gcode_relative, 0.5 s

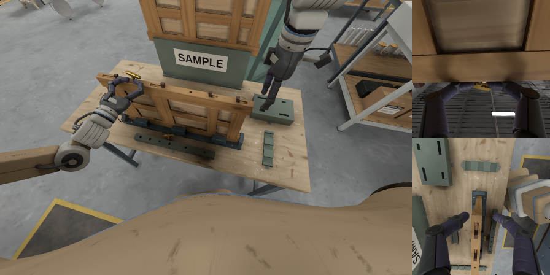R 378 -218 311, 0 0 -100, -93 36 0, 45, tips 0 -31 146, 0 30 146. L 560 197 277, 91 -40 4, 40 91 0, 22, tips 0 19 129, 0 -19 130. Base. Camera 107 -8 610, 47 -7 -88, -13 -99 0

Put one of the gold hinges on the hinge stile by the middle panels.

T1 G91 G1 X0.0 Y0.0 Z0.0 A0.0 B0.0 C0.0 S44.9
T2 G91 G1 X-7.9 Y3.6 Z0.1 A0.0 B0.0 C0.0 S0.0
T2 M100 (thumb) 0.0 -7.9 -2.8
T2 M100 (index) 0.0 12.7 -4.3
